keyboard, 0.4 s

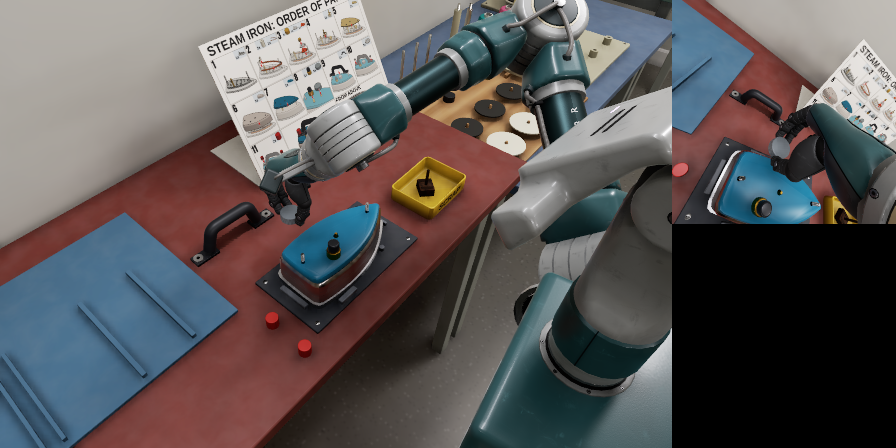R -72 571 571, 0 100 0, -67 0 74, 25, tips 15 26 124, 24 66 125, 7 66 125, -10 42 56, -22 42 51. Base. Camera 707, 0 72 69, 100 0 0

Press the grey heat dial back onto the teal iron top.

> d50 f6 w1 x15
